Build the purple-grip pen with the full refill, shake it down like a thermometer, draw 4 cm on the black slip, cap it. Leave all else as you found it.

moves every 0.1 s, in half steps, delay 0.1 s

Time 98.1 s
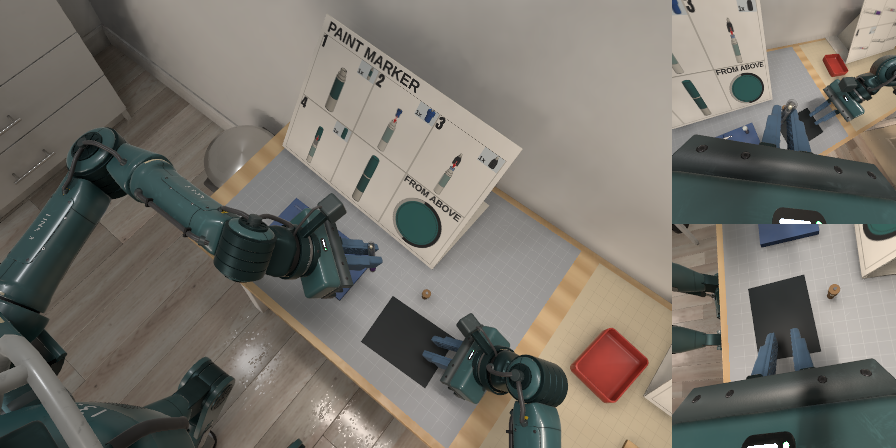C566 R540708289454582533559501580020e549662197 L513650314579558521525500403010e414643346

L489584486496500518500e501524501
L496646499490500527500
L501428501504500484500
L501284499513500459500e497420494
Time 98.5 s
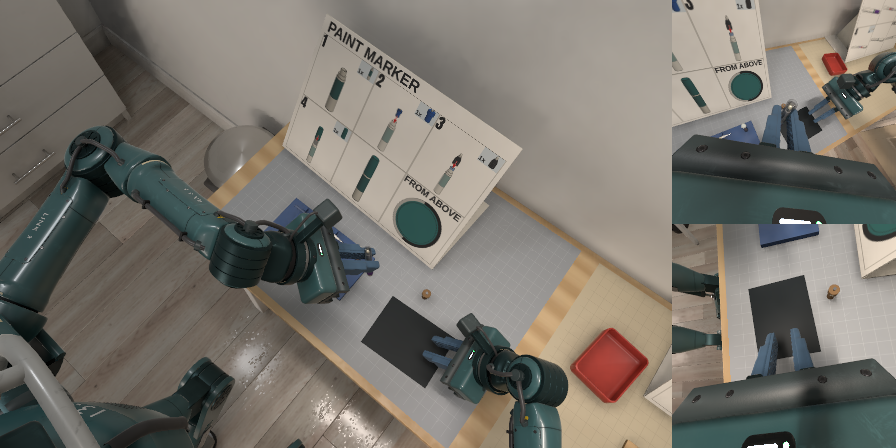C566 R540708289454582533559501580020e549661197 L513650313580557521525500403010e414642346

L499360496508500475500
L503466503
hold
hold
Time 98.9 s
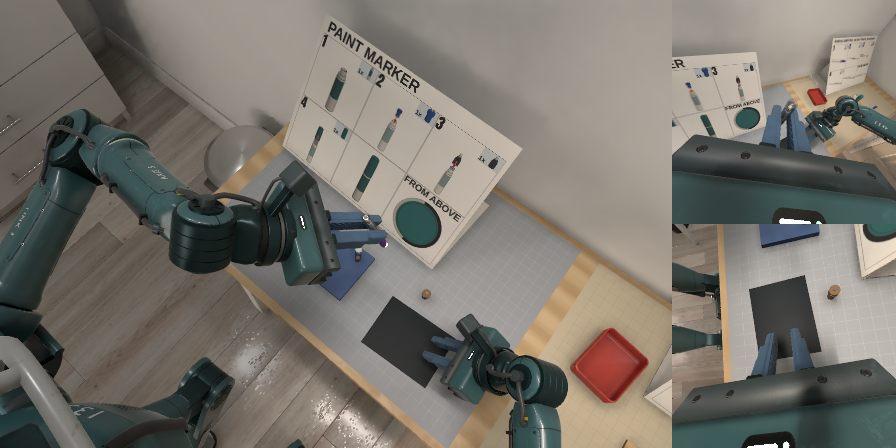C566 R540708288454582533559501580020e549661197 L513632313586547523525501403010e414635346

L499650501490500533500
L494748503484500552500e506588506
L499578504496500516500
L499340504508500469500e490438499
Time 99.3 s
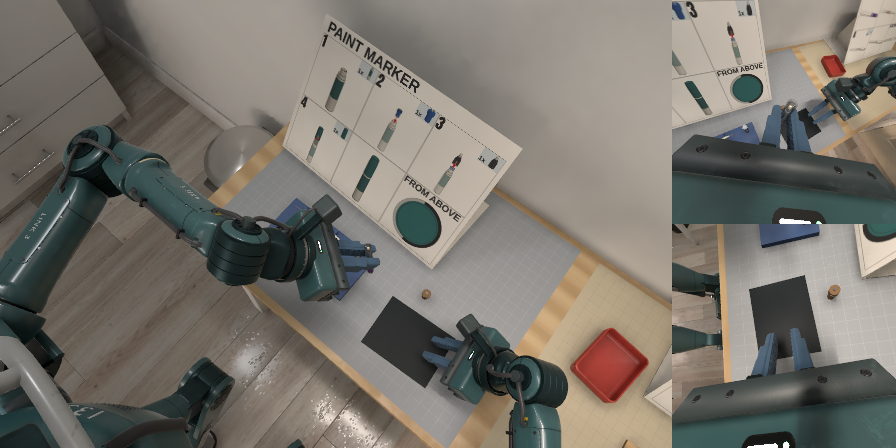C566 R540708289454582533559501580020e549661197 L513657314576562520525500403010e414645346

L490444496501500493500
L486654494490500533500
L497564500497500508500e497524503
L500356500508500469500
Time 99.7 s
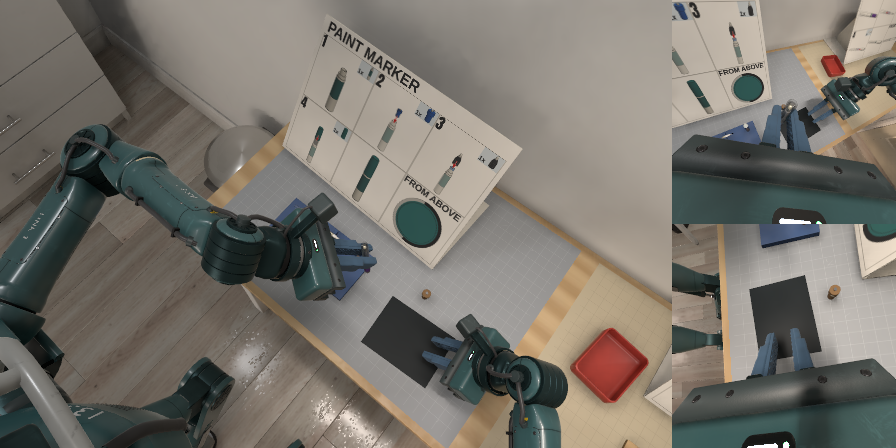C566 R540709289454582533559501580020e549662197 L511658313576562520525500403010e413645347

L497450494504500493500
L500658497490500533500e508554500
L510558504496500510500
L508348503510500470500
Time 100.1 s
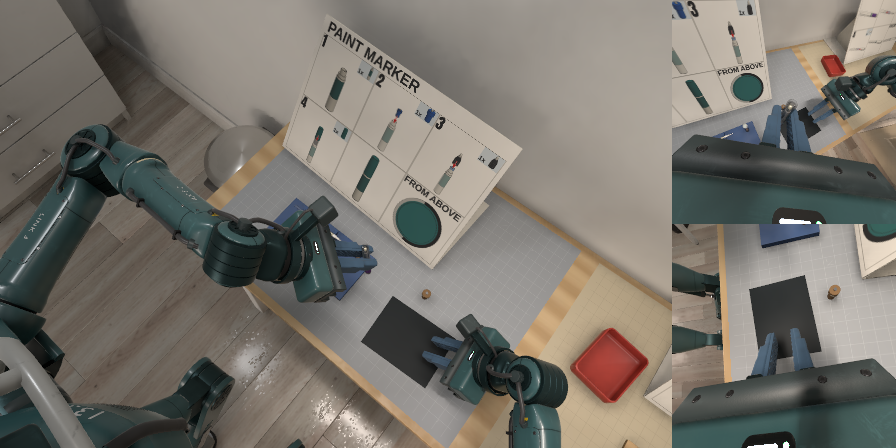C566 R540709289454582533559501580020e549662197 L512658313576562520525500403010e414645346

L500444497504500493500e501478499
L496662499490500533500
L503564506496500510500e496524504
L503354500508500469500
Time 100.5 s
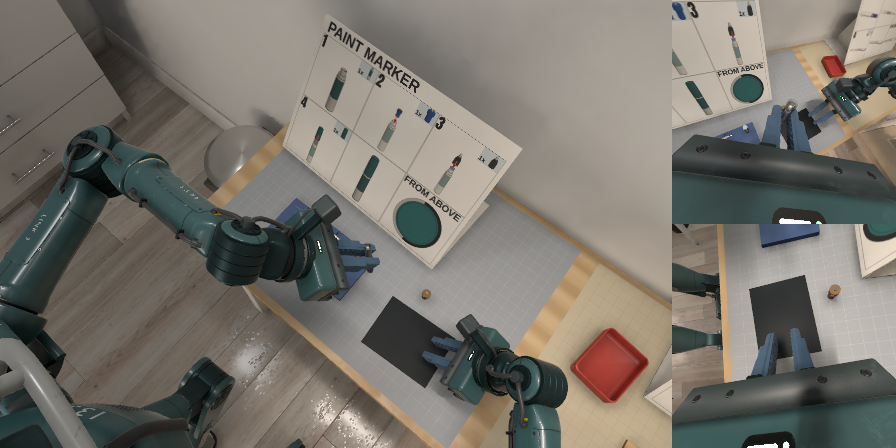C566 R540709289454582533559501580020e549662197 L513658314576562520525500403010e414646346

L497448492503500492500
L499656493490500533500e513552499
L508566503497500511500
L510356501510500470500
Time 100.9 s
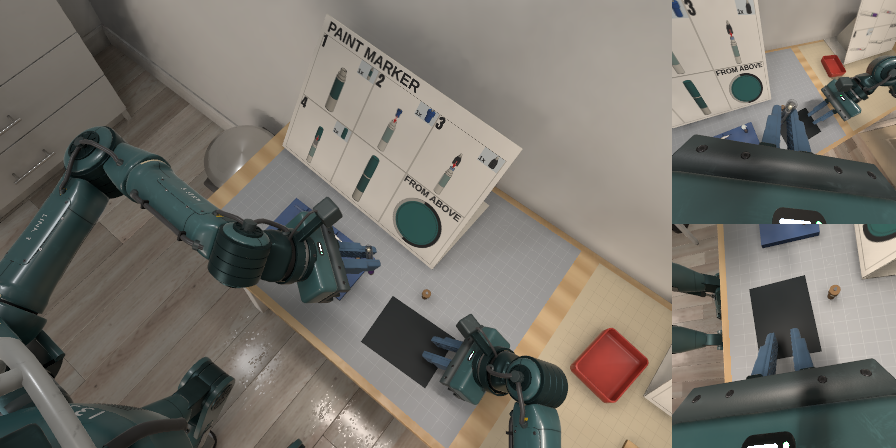C566 R540708289454582533559501580020e549661197 L513659313576562520525500403010e415646346

L501454496501500493500e501480499
L497660494490500533500
L500558494496500510500
L497348486510500470500e497440497
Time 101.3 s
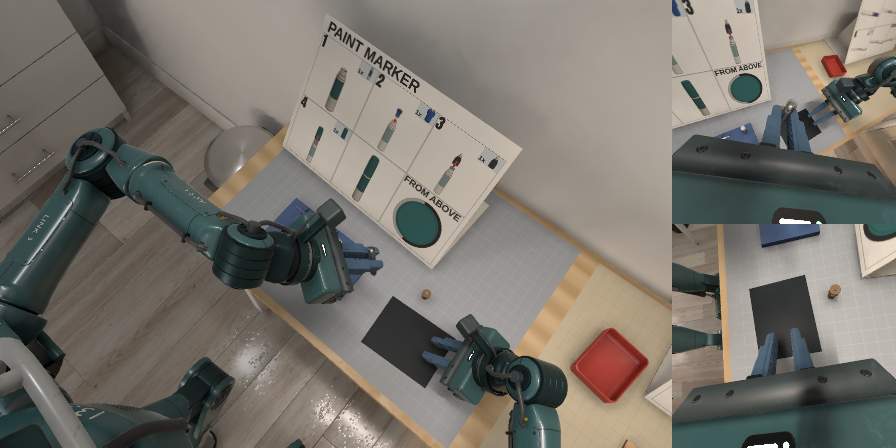C566 R540709289454582533559501580020e549662197 L514660313576562520525500403010e416647346

L493446487504500493500
L496658499490500533500
L508562508496500510500e501524501
L507346501508500469500
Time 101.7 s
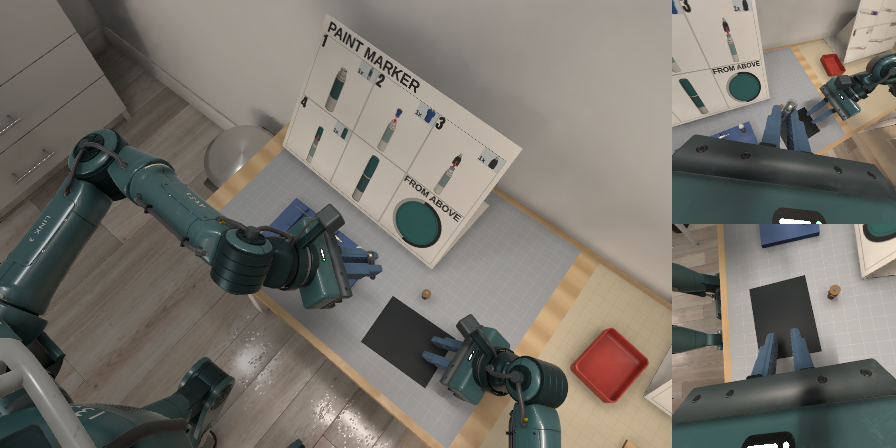C566 R540709289454582533559501580020e549662197 L514660312576562520525500403010e416646346

L497448494503500494500e501474499
L494662497490500533500
L504564501496500510500e501522501
L507344493510500470500
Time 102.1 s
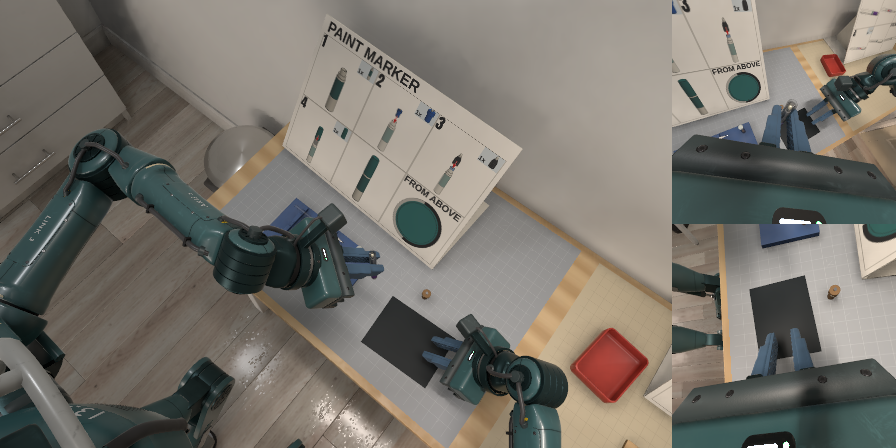C566 R540709289454582533559501580020e549662197 L515660312576562520525500403010e416646345

L499438487503500494500
L494650494490500533500e508552500
L496552507496500510500
L493346504510500470500e484440501
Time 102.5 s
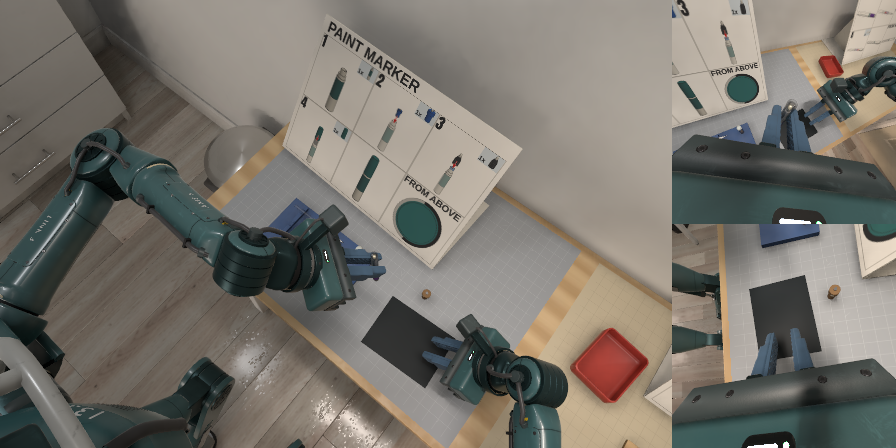C566 R540708289454582533559501580020e549661197 L514659311576562520525500403010e417645345

L490444496504500493500
L496658499490500533500
L506556506496500510500e500520503
L501348504510500470500
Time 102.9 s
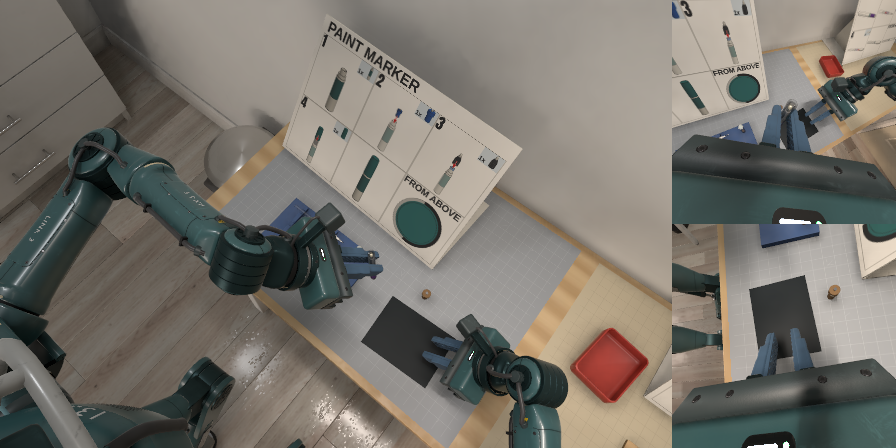C566 R540708289454582533559501580020e549662197 L514658311576562520525500403010e416645345

L493446499504500493500e492474503
L492662500489500534500
L500566503494500511500
L503350494508500469500e497444497
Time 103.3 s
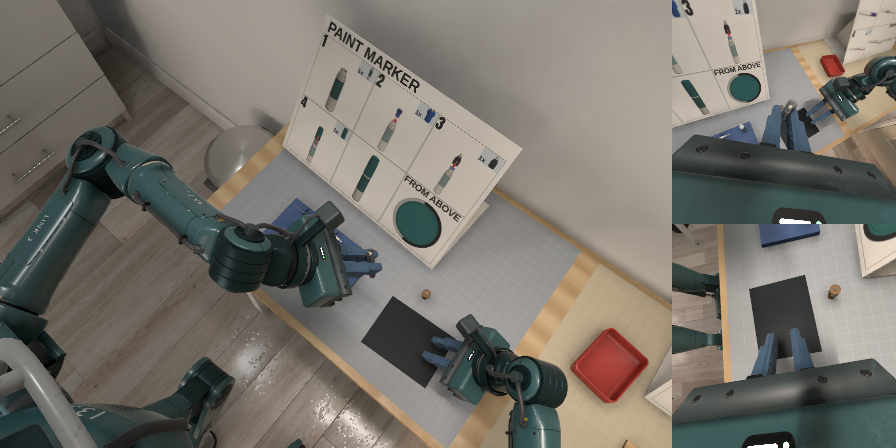C566 R540709289454582533559501580020e549662197 L514659312576562519525500403010e416646346

L500444494504500493500
L501648504490500533500
L507556516496500510500e497522503
L504346513508500469500
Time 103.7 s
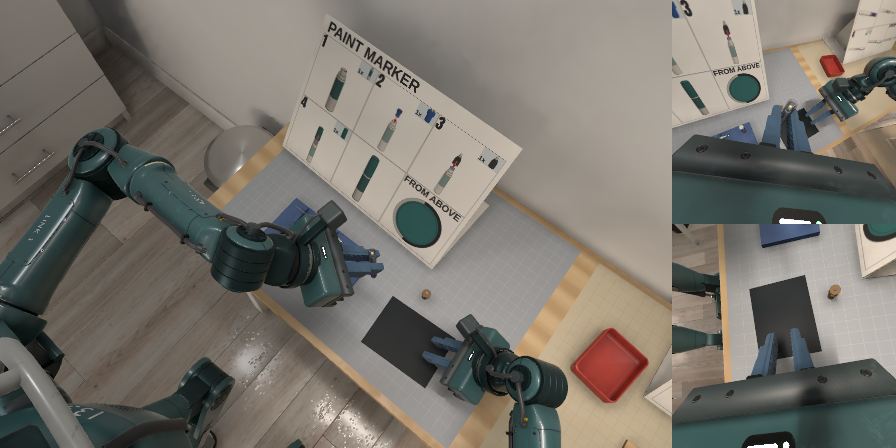C566 R540709289454582533559501580020e549662197 L514658312576562520525500403010e416645345

L492446503504500493500e492476503
L490658499490500533500
L500564500496500510500e499522501
L506334497511500466500
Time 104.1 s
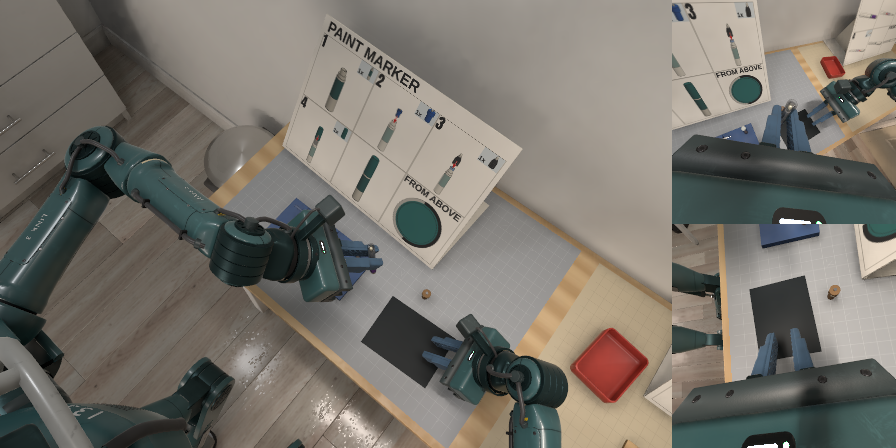C566 R540709289454582533559501580020e549662197 L514659313576562519525500403010e415646346

L501298493514500460500
L501418496
L503496503
hold
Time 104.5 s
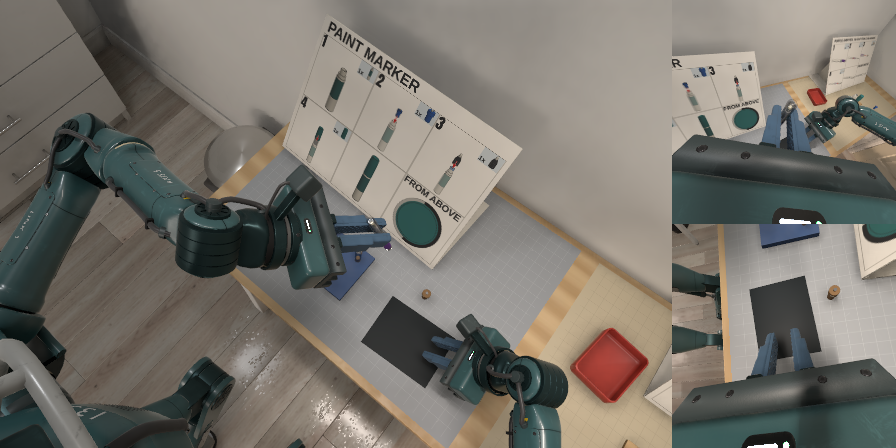C566 R540708288454582533559501580020e549662197 L514633312585547523525501403010e415636345

L499526499499500504500
L497652503492500531500
L496740504484500550500e506586506
L497570503494500514500
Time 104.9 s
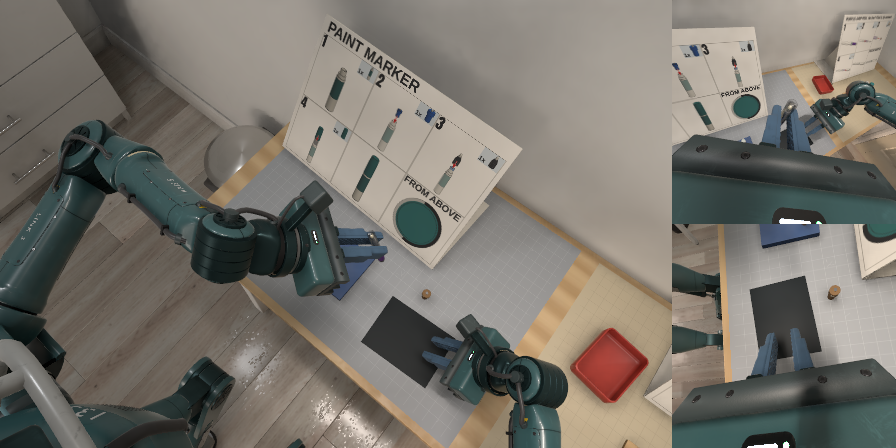C566 R540708288454582533559501580020e549662197 L514659312575563520525501403010e416646346

L497354503510500470500
L490452496503500492500e493480501
L490660496490500533500
L500554500497500508500
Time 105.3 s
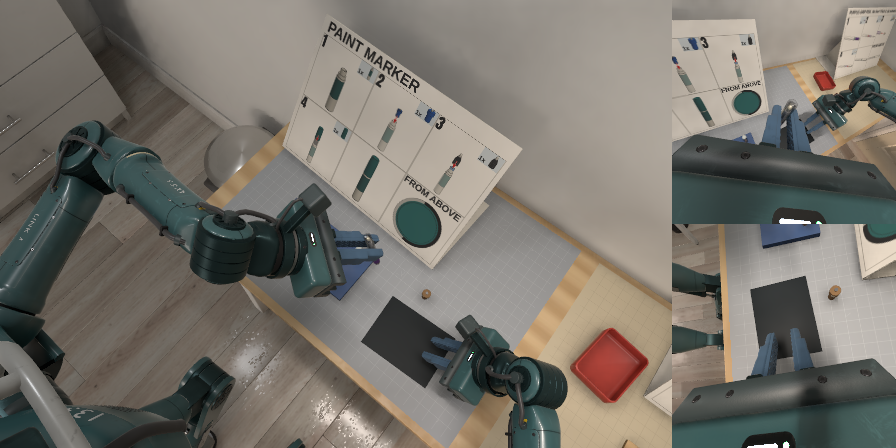C566 R540708288454582533559501580020e549663197 L513660312575563520525500403010e415647346

L501342496510500470500e497440497
L497440497503500492500
L499658504490500533500e503554503
L507560510496500510500
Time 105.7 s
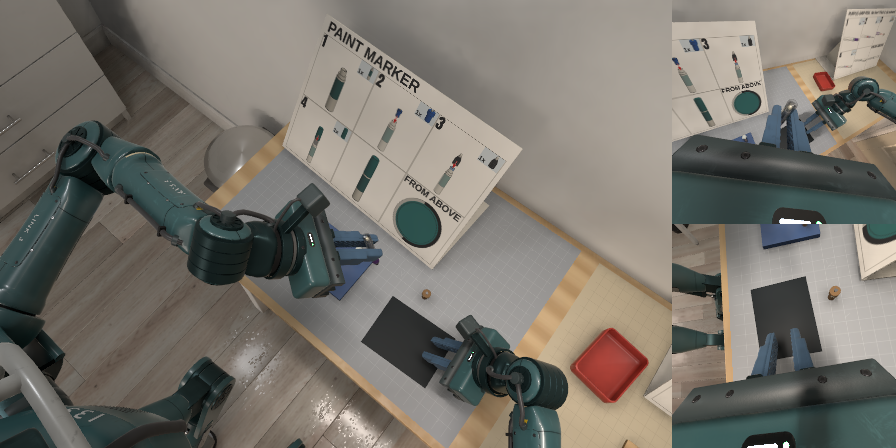C566 R540708288454582533559501580020e549662197 L513660313575563520525500403010e415647346

L506346503508500469500
L497444492503500492500e501476499
L496662493492500534500
L504558501499500510500e501518501
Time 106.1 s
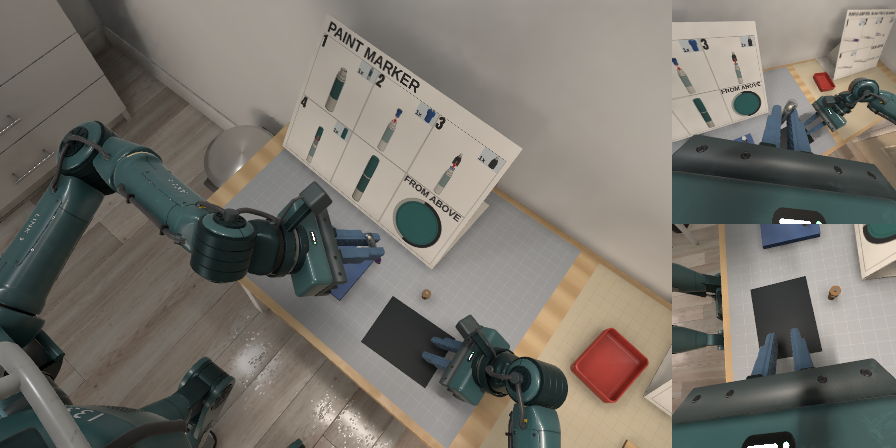C566 R540708288454582533559501580020e549662197 L513659312575563520525501403010e415646346

L504348501510500470500
L496442501503500492500e497474500
L492658503490500533500
L496564510496500510500
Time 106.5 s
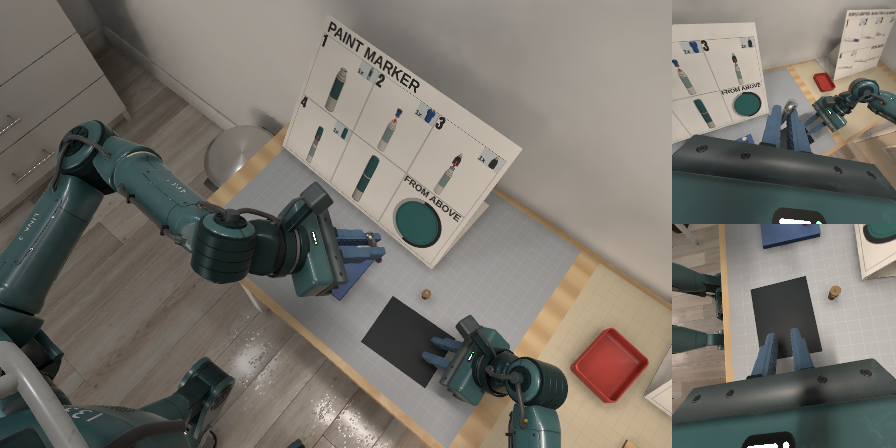C566 R540708288454582533559501580020e549662197 L513659313575562520525501403010e415646346

L492356503507500470500e484448501
L493450496503500492500
L501656496490500533500
L508556500497500511500e506516500
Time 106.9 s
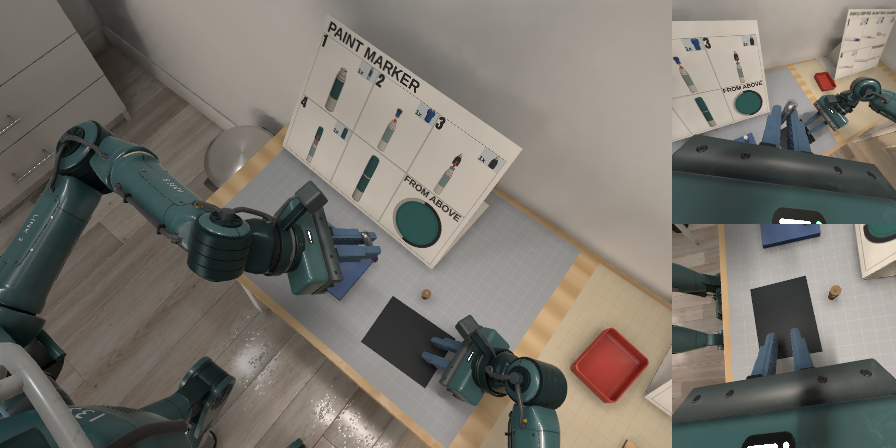C566 R540708288454582534559500580020e549663197 L513660313575563520525500403010e415648346

L500342500510500470500
L493442496503500492500
L499660499490500533500e507556501
L508558506496500510500
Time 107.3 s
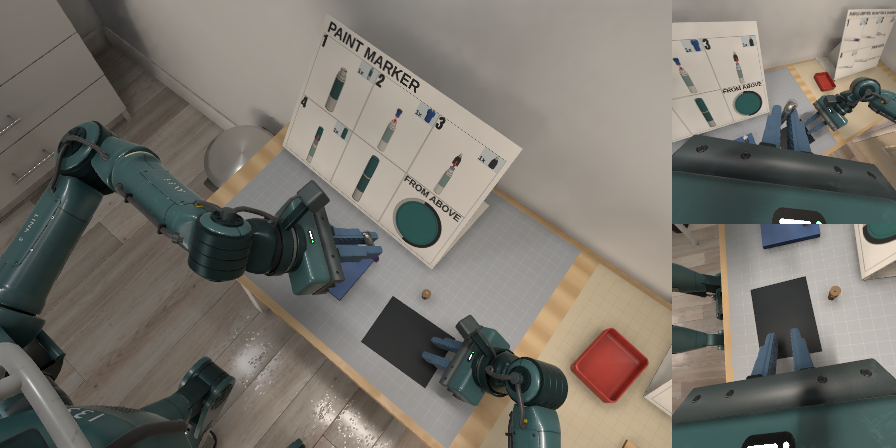C566 R540708288454582533559501580020e549662197 L513660313575563520525501403010e415647346

L503346503510500470500
L497444494503500492500e503476497
L500658494490500533500
L507560501496500510500e503520500
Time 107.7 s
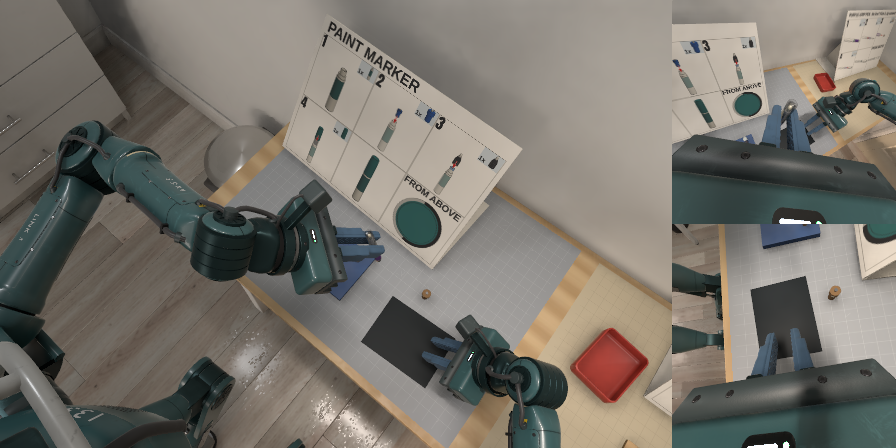C566 R540708288454582533559501580020e549662197 L514659313575563520525500403010e415647346

L501352499510500470500
L490446493503500494500
L487650493490500533500e503550503
L496552501496500510500
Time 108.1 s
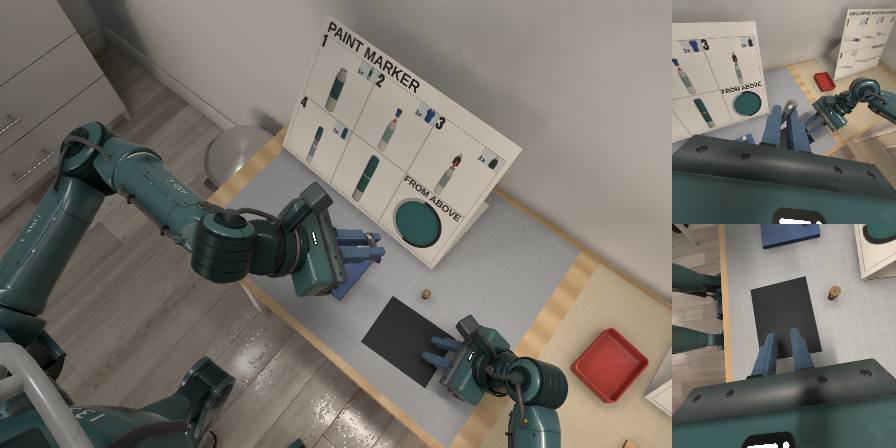C566 R540708288454582533559501580020e549663197 L513659313575563520525501403010e415646346

L496348501508500469500
L496452496504500493500e496480501
L501666496490500533500
L510560499496500510500e507520499
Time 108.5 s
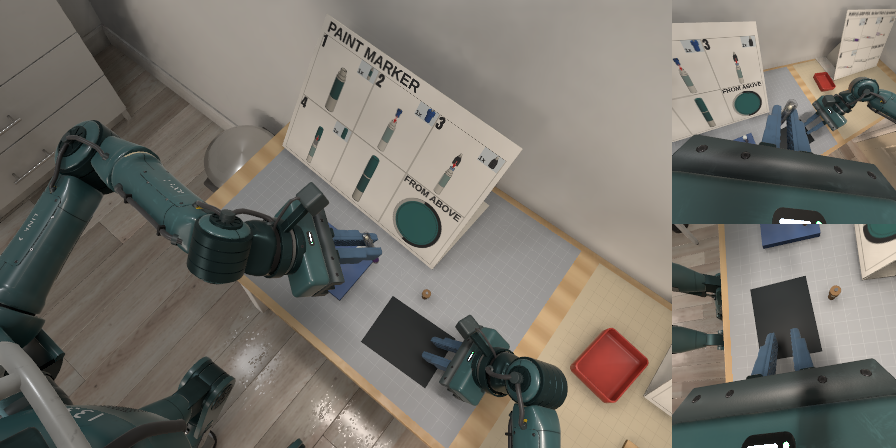C566 R540708288454582533559501580020e549663197 L513659312575562520525501403010e415647346

L506346494508500472500
L496438490504500493500e501470499
L492644494490500533500
L497554506496500510500
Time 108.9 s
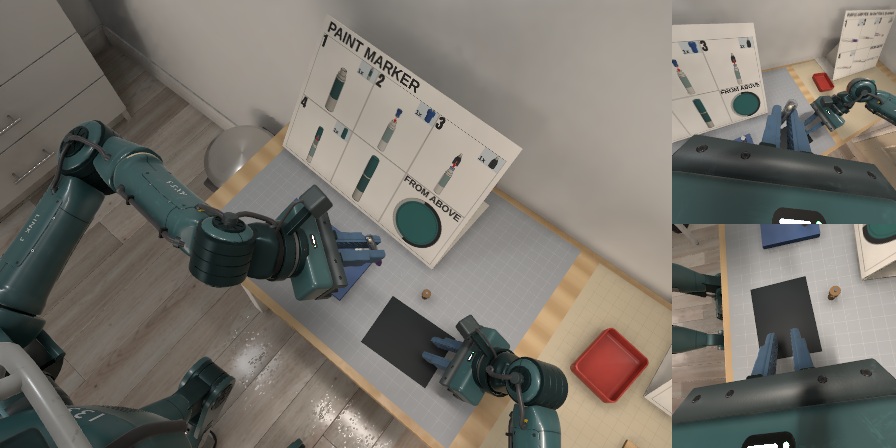C566 R540708288454582533559500580020e549662197 L513658311575563520525501403010e416646345

L494348506508500472500e487444501
L490450496504500493500
L493660490490500533500e503554503
L503564500496500510500
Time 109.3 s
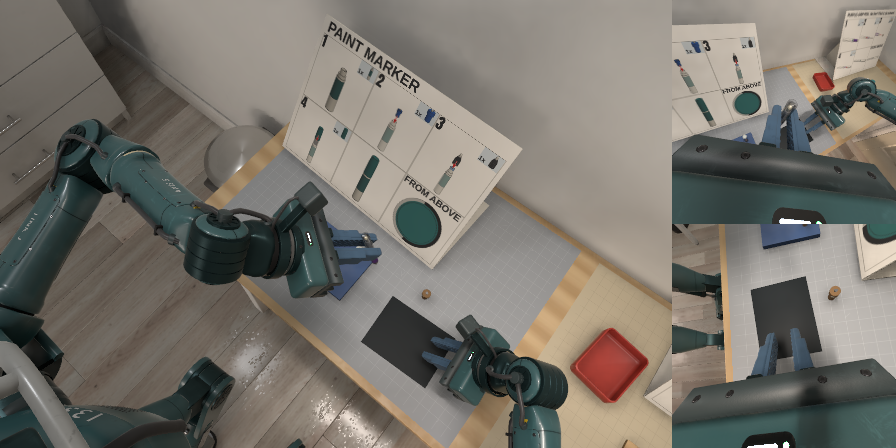C566 R540708288454582533559501580020e549662197 L512658311575563520525501403010e415646346

L501352504508500469500
L494452503503500492500e492482503
L493662504490500533500
L500566508496500510500
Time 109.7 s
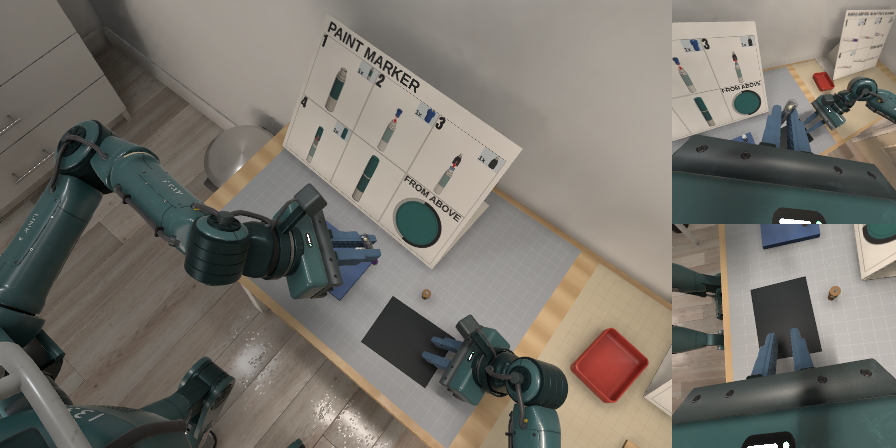C566 R540708288454582533559500580020e549662197 L512659312575563520525500403010e415647346

L500330506510500465500e489438500
L497298500513500462500
L499420501
L504494504
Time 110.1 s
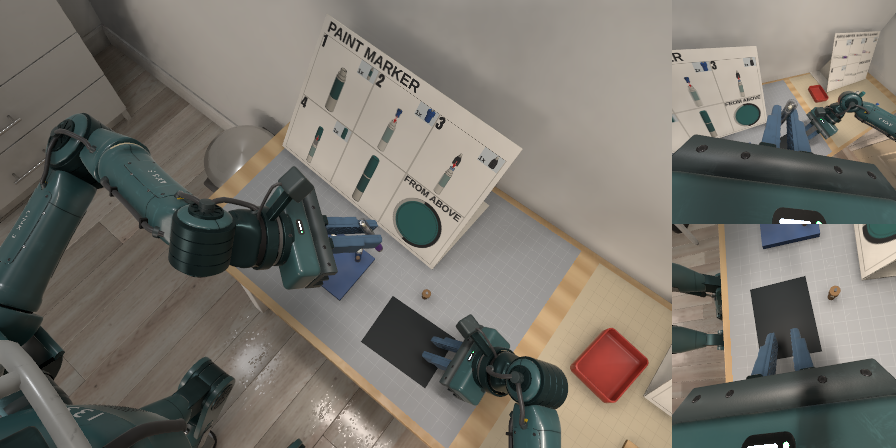C566 R540708288454582533559501580020e549662197 L512634313585547523525501403010e413637346

L501500501501500499500
hold
hold
hold
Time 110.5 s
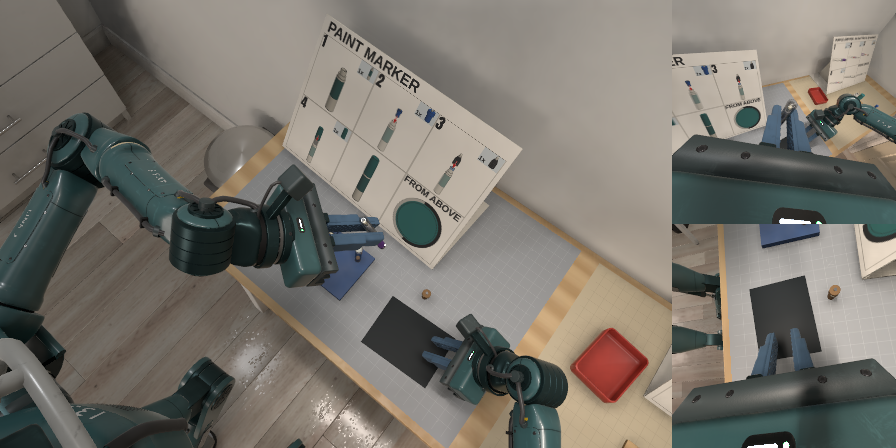C566 R540708288454582533559501580020e549662197 L512634313586546523525501403010e413637346

hold
hold
L500498500
hold
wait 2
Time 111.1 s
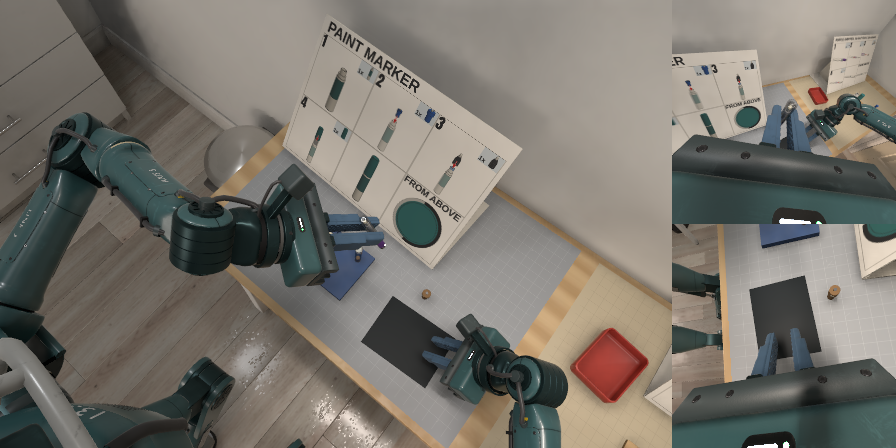C566 R540708288454582533559500580020e549662197 L512634313586547523525501403010e413637346

L508532494497498506500
L520564489496498513500
L533588482494496517500
L537594477494496517500
